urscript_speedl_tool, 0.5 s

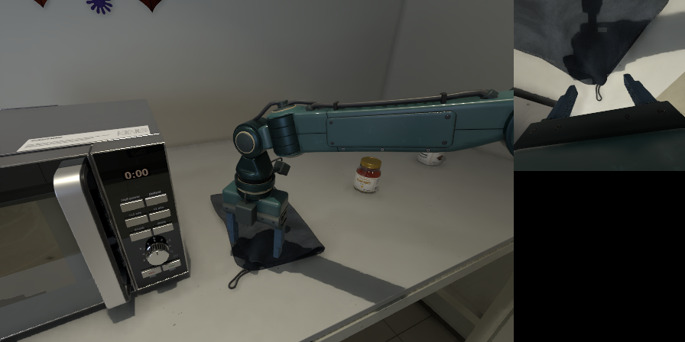R -3 346 362, 0 100 0, 90 0 -43, 85. Camera 406, 0 46 89, 100 0 0

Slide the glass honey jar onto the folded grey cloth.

speedl(in_tool([0.065, 0.037, -0.060, 0.01, 0.00, -0.22]), a=5)
rq_move(26)
